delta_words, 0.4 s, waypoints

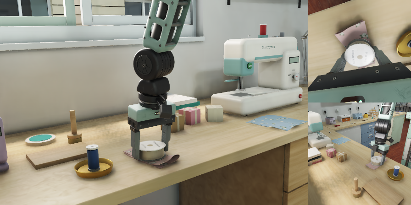R -20 272 757, -8 99 12, -83 0 -55, 77. Camera 293, -1 19 98, 100 4 0

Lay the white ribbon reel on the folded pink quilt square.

R up 6 tipaway 0 open 27
